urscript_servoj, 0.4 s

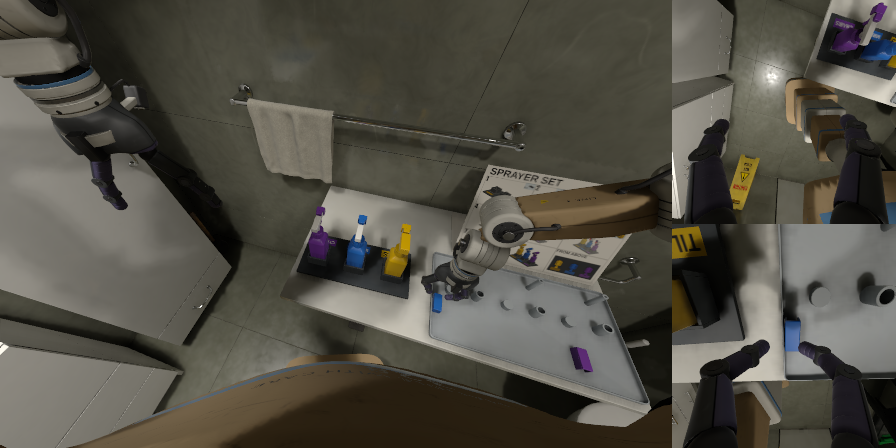R joints 84 41 -124 108 -55 -16 -93, 307 -298 71, 0 0 -100, -39 -92 0, 33, tips 0 -25 146, 0 25 146. L joints 146 31 -123 113 -71 42 -105, 342 256 426, 0 0 -100, 0 -100 0, 126, tips 0 75 146, 0 -74 147. Torso joints 623. Base. Camera 91 -3 685, 61 -2 -79, -3 -100 0
servoj([1.4587, 0.7141, -2.1566, 1.8877, -0.9560, -0.2785, -1.6238]) # right
rq_move(188) # right
set_thumb([0.000, -0.025, 0.146]) # right
set_index([0.000, 0.025, 0.146]) # right
servoj([2.5435, 0.5368, -2.1554, 1.9692, -1.2446, 0.7295, -1.8337]) # left
rq_move(0) # left
set_thumb([0.000, 0.075, 0.146]) # left
set_index([0.000, -0.074, 0.147]) # left
set_torso([0.623])
set_base([0.000, 0.000, 0.0000])

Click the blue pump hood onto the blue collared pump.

servoj([1.4306, 0.7186, -2.1722, 1.8723, -0.9193, -0.3039, -1.6460]) # right
servoj([2.5438, 0.5353, -2.1560, 1.9672, -1.2453, 0.7311, -1.8352]) # left
set_base([0.000, 0.000, 0.0002])
